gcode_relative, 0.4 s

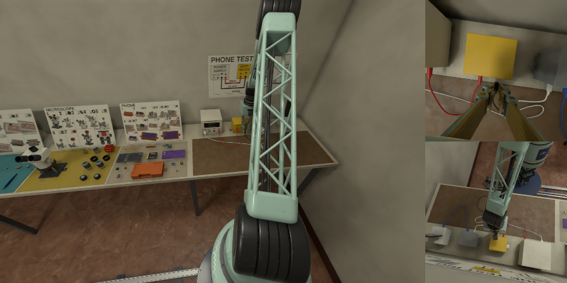R 547 -662 59, 0 1 -100, -60 -80 0, 10. Base. Camera 40 154 830, 53 -49 -69, -68 -73 0

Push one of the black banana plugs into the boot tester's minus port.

G91 G1 X7.3 Y-4.3 Z0.2 A0.0 B0.0 C0.0 S0.0
